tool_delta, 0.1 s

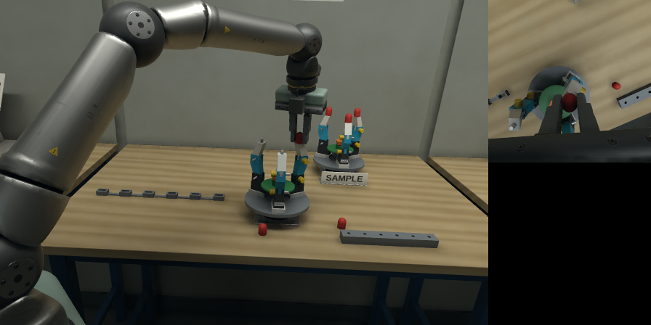R 142 261 837, 6 99 14, 92 0 -40, 19. Base. Camera 465, 1 37 93, 100 -3 0

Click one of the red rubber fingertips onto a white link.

R500500499500500500481
